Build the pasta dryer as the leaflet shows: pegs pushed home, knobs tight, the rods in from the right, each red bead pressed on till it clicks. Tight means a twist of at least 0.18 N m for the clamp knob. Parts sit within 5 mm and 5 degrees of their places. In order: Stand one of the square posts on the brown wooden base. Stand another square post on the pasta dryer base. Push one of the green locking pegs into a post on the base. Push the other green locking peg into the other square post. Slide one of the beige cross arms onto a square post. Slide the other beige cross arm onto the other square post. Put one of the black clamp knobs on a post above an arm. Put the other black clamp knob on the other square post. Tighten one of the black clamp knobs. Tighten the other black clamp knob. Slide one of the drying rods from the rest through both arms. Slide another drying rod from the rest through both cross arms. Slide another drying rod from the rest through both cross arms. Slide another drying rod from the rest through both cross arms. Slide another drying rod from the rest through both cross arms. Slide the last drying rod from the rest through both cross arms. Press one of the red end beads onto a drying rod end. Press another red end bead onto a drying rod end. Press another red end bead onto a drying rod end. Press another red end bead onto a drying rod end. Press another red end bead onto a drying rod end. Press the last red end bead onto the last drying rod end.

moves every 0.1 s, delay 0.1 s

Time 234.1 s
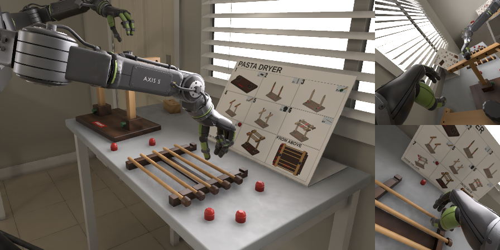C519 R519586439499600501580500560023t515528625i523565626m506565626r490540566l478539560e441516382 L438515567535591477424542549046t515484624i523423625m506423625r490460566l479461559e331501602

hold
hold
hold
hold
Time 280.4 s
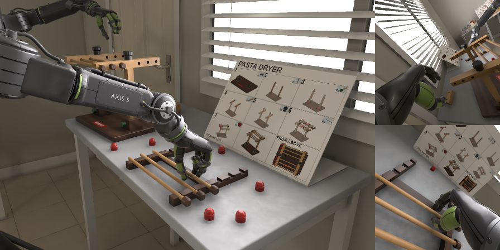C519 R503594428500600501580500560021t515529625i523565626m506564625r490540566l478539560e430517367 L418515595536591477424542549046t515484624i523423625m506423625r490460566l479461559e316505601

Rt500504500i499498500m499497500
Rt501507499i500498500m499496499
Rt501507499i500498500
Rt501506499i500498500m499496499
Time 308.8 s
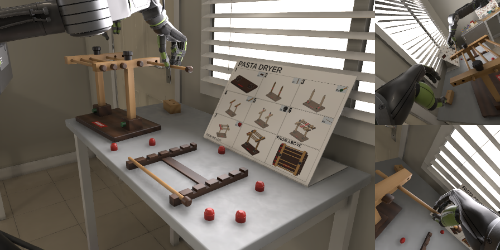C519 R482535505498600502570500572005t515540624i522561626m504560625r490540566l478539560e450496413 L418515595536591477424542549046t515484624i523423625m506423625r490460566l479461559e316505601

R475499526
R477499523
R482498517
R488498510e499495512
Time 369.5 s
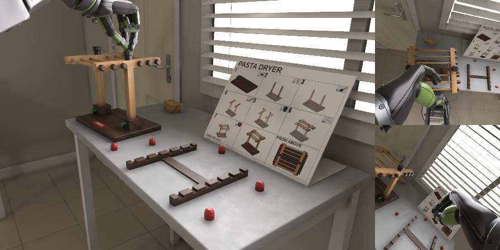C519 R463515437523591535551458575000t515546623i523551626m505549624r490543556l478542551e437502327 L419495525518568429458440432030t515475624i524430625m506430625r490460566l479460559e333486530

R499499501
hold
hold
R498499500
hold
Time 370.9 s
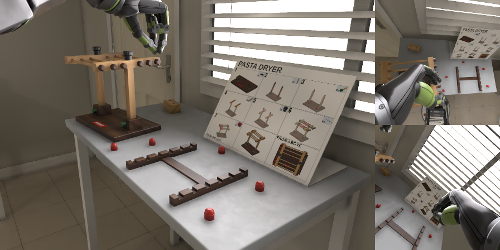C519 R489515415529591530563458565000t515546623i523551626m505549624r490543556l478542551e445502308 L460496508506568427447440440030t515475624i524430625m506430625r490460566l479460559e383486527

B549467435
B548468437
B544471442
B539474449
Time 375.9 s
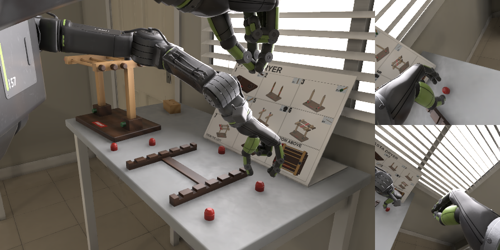C519 R524515362537591520580458543000t515546623i523551626m505549624r490543556l478542551e449502277 L546586417500600500400500490037t515479624i524426625m506427625r490460566l479460559e472520472

L499513501
L498514501
L498513501
L499509501
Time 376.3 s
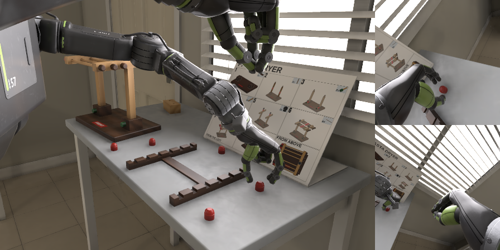C519 R524515362537591520580458543000t515546623i523551626m505549624r490543556l478542551e449502277 L546592417500600500400500490037t515479624i524426625m506427625r490460566l479460559e472524470

L499505501
hold
hold
hold
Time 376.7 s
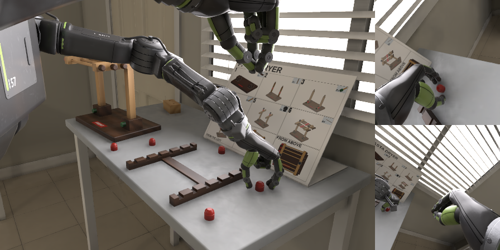C519 R524515362537591520580458543000t515546623i523551626m505549624r490543556l478542551e449502277 L547594417500600500400500490037t515479624i524426625m506427625r490460566l479460559e472525470

L498499500
L498499499
hold
L499499500
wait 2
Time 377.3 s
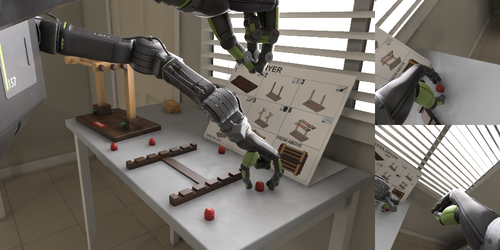C519 R524515362537591520580458543000t515546623i523551626m505549624r490543556l478542551e449502277 L546595417500600500400500490037t515479624i524426625m506427625r490460566l479460559e472525470

Lt500495500i500505500m500506500
Lt500489500i500511500m500512500
Li500511500m500512500
Lt500491500m500505500
Lt500498500i500505500m500504500
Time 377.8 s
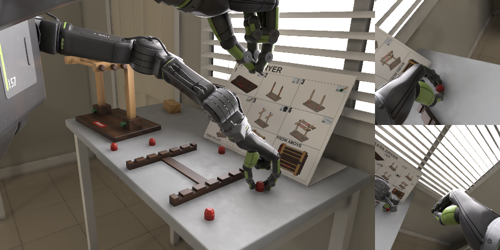C519 R524515362537591520580458543000t515546623i523551626m505549624r490543556l478542551e449502277 L546595417500600500400500490016t515469624i524437625m506438625r490460566l479460559e472525470

Li500501499m500502499
Lt501492497i499505498m499506497r500500498l500500498
Lt502483494i498507497m499508496r500500497
L499497501t502482494m500508497r500500497l501500497
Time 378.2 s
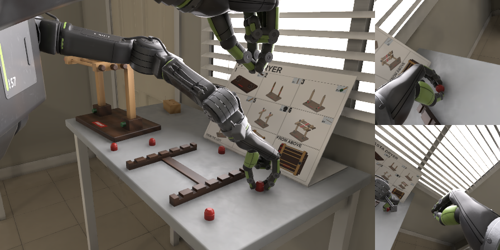C519 R524515362537591520580458543000t515546623i523551626m505549624r490543556l478542551e449502277 L546594417500600500400500490014t515468624i523439625m506440625r490460564l479460558e472525470

R499500500 L499489500i499509498m500509497r500500497e503491498
R499501499 L498478501t501484495r500500497l501500498
L497467503499499501500i499509497r500500497l500500498
R498499500 L496460507498498502500r500500497l500500498
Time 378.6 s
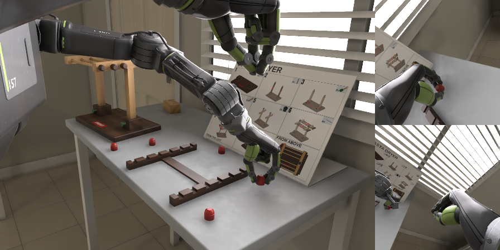C519 R524516361537591520580458543000t515546623i523551626m505549624r490543556l478542551e449503277 L546586417500600500401500489013t516468624i524440625m506440625r490460561l479460555e472519472

L494455515494495503500
L490452522491493505500r500499497l500499498
L488451526489492507500e491477530
L488451526489491508500e489478527
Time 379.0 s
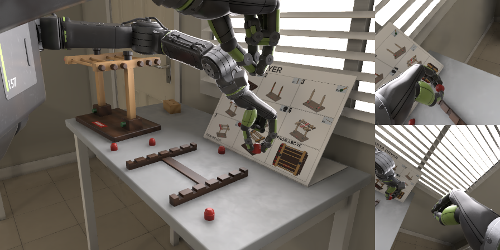C519 R524516361537591520580458543000t515546623i523551626m505549624r490543556l478542551e449503277 L542566424494599488402492481013t516468624i524440625m506440625r490459557l479459553e469510484

L488451526489491508500r499499499l500499499e489480524
L488452526488491507500e487481524
L487452526488491507500e486483523
L487451527488491507500r500498499l500500499
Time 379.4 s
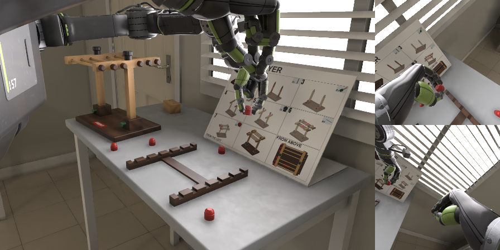C519 R524516361537591520580458543000t515546623i523551626m505549624r490543556l478542551e449503277 L537546434487594469407477470013t516468624i524440625m506440625r490458557l478458552e463501495

L487451527489491508500
L487453527489491508500
L488452526489491507500
L487452526489491507500
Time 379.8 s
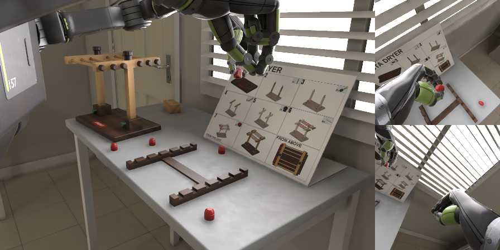C519 R524516361537591520580458543000t515546623i523551626m505549624r490543556l478542551e448503277 L531525445483586451415462463013t516468624i524440625m506440625r490457556l478459551e457496502

L487453526488491507500
L487454525488491507500e490484507
L487455525489491507500
L488458522490492507500
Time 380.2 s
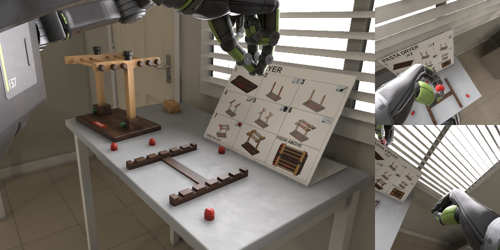C519 R524516361537591520580458543000t515546623i523551626m505549624r490543556l478542551e448503277 L526504455483574435425447460013t516468624i524440625m506440625r490457556l478459551e452489506

L491468517493494505500
L493479511495496503500
L496489505t500483494i498507498
hold
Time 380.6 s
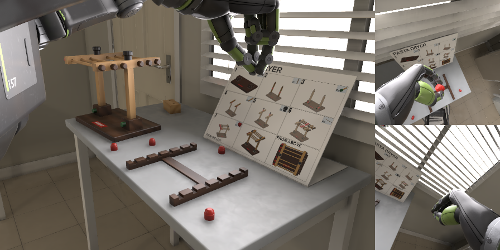C519 R524516361537591520580458543000t515546623i523551626m505549624r490543556l478542551e449503277 L523494460484567428431440460013t515468624i524440625m506440625r490457556l478459551e451486507

L499499500
hold
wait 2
L498500500
hold
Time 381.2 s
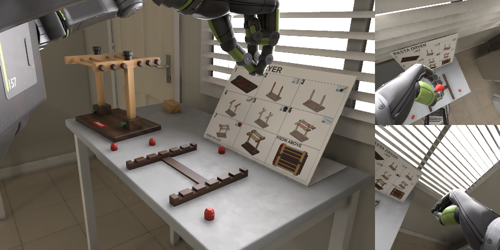C519 R524516361537591520580458543000t515546623i523551626m505549624r490543556l478542551e449503277 L523494460483567428431440460013t515467623i523439625m506440625r490457556l478459551e451486507

L498500500
hold
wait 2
B498502503
B492507514
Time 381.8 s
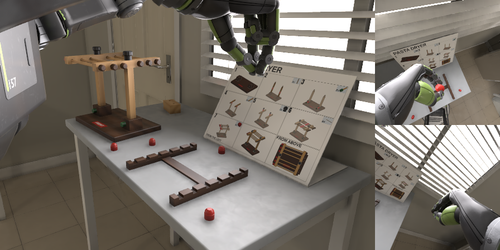C519 R524516361537591520580458543000t515546623i523551626m505549624r490543556l478542551e449503277 L523494460483567428431440460013t515467623i523439625m506440625r490457556l478459551e450486507

B483514529
B475520543
B467526554
B461530563
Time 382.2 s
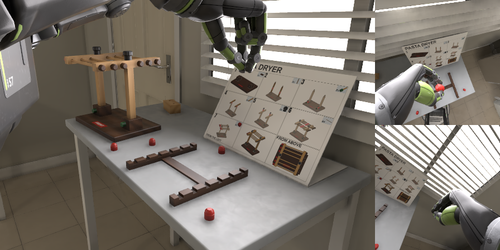C519 R518516379534591524575458550000t515546623i523551626m505549624r490543556l478542551e452503291 L508494478490567427435440453013t515467623i523439625m506440625r490457556l478459551e425486521

B458532569
Lt500484495i499509497m500509495 B457533572
L502499496 B458533571
B460531566
